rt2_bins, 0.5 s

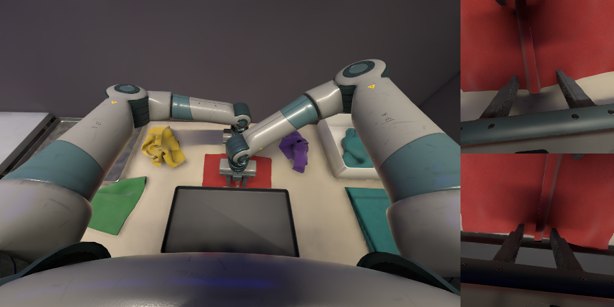R 423 -16 14, 0 0 -100, -4 -100 0, 53. L 567 -20 14, 0 0 -100, 5 100 0, 77. Base. Camera 127 2 676, 57 2 -82, 3 -100 0

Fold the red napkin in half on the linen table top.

0 128 128 128 128 128 128 157 128 128 128 128 128 128 133 128 128 128
